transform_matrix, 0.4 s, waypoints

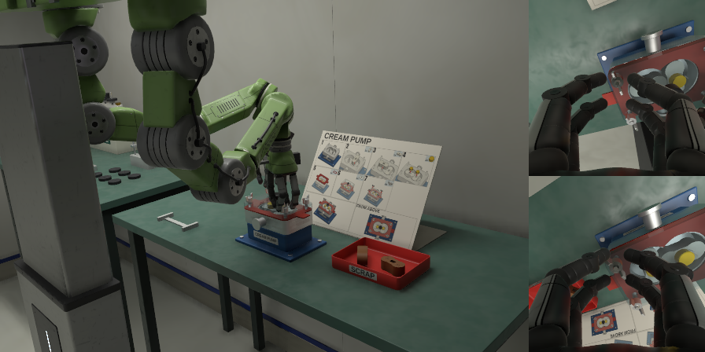R 452 -70 999, 0 0 -100, 39 92 0, 15, tips 20 -15 146, 18 16 146, -18 18 147, -18 -16 146. L 535 74 1019, 0 0 -100, -33 -94 0, 24, tips 19 20 146, 18 -20 147, -18 -20 147, -18 20 147. Base. Camera -444 -1004 1465, 64 72 -29, 73 -68 -7
right matrix: -0.920 0.392 -0.002 0.452 0.392 0.920 0.000 -0.070 0.002 -0.001 -1.000 0.999; gripper: 0.015; thumb: 0.020 -0.015 0.146; index: 0.018 0.016 0.146; middle: -0.018 0.018 0.147; ring: -0.018 -0.016 0.146
left matrix: 0.943 -0.332 -0.002 0.535 -0.332 -0.943 -0.002 0.074 -0.002 0.003 -1.000 1.019; gripper: 0.024; thumb: 0.019 0.020 0.146; index: 0.018 -0.020 0.147; middle: -0.018 -0.020 0.147; ring: -0.018 0.020 0.147
base: 0.000 0.000 0.000

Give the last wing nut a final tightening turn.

right matrix: -0.924 0.381 -0.002 0.453 0.381 0.924 0.000 -0.073 0.002 -0.001 -1.000 1.018; gripper: 0.024; thumb: 0.018 -0.020 0.147; index: 0.018 0.020 0.147; middle: -0.018 0.022 0.147; ring: -0.018 -0.020 0.147
left matrix: 0.943 -0.332 -0.003 0.535 -0.332 -0.943 -0.001 0.072 -0.002 0.001 -1.000 1.018; thumb: 0.019 0.019 0.147; middle: -0.018 -0.019 0.147; ring: -0.018 0.021 0.147
